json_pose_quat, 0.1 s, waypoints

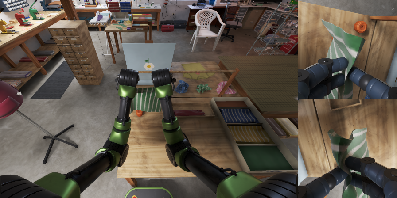R 652 -63 375, 30 -2 -95, -95 7 -30, 0, tips 0 -8 143, 12 6 145, -12 6 145. L 650 95 375, 30 3 -95, 95 8 30, 0, tips 0 9 143, 12 -8 145, -12 -8 145. Base. Head 0 48. Camera 114 0 881, 67 0 -74, 0 -100 0
{"right": {"position": [0.652, -0.063, 0.375], "rotation": [0.105, -0.673, 0.724, -0.111], "gripper": 0.000, "thumb": [0.000, -0.008, 0.143], "index": [0.012, 0.006, 0.145], "middle": [-0.012, 0.006, 0.145]}, "left": {"position": [0.650, 0.095, 0.375], "rotation": [0.102, 0.670, 0.727, 0.112], "gripper": 0.000, "thumb": [0.000, 0.009, 0.143], "index": [0.012, -0.008, 0.145], "middle": [-0.012, -0.008, 0.145]}, "base": [0.000, 0.000, 0.000], "head": [-0.001, 0.837]}

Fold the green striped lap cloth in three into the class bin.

{"right": {"position": [0.550, -0.074, 0.361], "rotation": [0.093, -0.672, 0.728, -0.100], "thumb": [0.000, -0.007, 0.143], "index": [0.012, 0.004, 0.144]}, "left": {"position": [0.548, 0.084, 0.361], "rotation": [0.093, 0.671, 0.729, 0.099], "thumb": [0.000, 0.008, 0.144], "index": [0.012, -0.006, 0.144], "middle": [-0.012, -0.007, 0.144]}, "head": [-0.004, 0.837]}
